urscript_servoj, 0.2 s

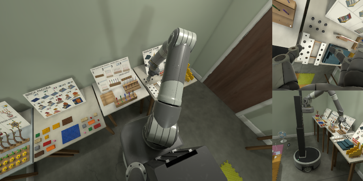R joints 37 56 17 98 -66 23 85, 624 -281 961, 21 -19 -96, 41 -87 27, 91, tips 0 -65 176, 30 124 157, 0 49 178, -30 121 160. Torso joints 978. Base. Head -20 58. Camera 5 133 1832, 50 -18 -85, -34 -94 0
servoj([0.6510, 0.9763, 0.2899, 1.7125, -1.1524, 0.3991, 1.4808])
rq_move(103)
set_thumb([0.000, -0.065, 0.176])
set_index([0.030, 0.124, 0.157])
set_middle([0.000, 0.049, 0.178])
set_ring([-0.030, 0.121, 0.160])
set_torso([0.978])
set_base([0.000, 0.000, 0.0000])
set_head([-0.3473, 1.0128])

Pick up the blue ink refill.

servoj([0.6562, 1.0049, 0.3707, 1.6670, -1.1158, 0.4800, 1.3322])
rq_move(135)
set_thumb([0.000, -0.055, 0.176])
set_middle([0.000, 0.037, 0.178])
set_ring([-0.030, 0.124, 0.157])
set_base([0.000, 0.000, -0.0003])
